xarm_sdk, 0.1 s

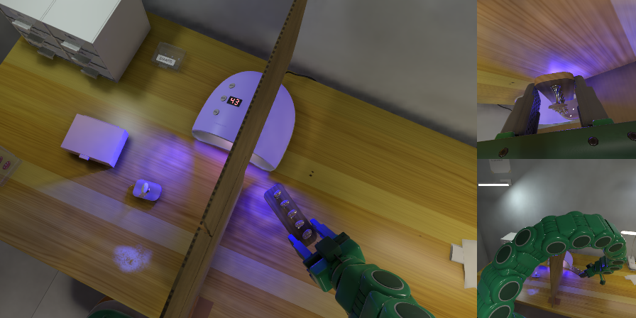R 591 -278 803, 35 60 -71, -87 50 -1, 45. Camera 453 -196 1632, 26 12 -96, 43 -90 0
arm.set_servo_cartesian([590.9, -277.7, 802.7, -179.3, 44.5, -119.4])
arm.set_gripper_position(407)

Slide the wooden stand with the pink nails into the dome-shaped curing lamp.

arm.set_servo_cartesian([596.3, -279.6, 820.4, -179.4, 44.5, -119.5])
arm.set_gripper_position(320)
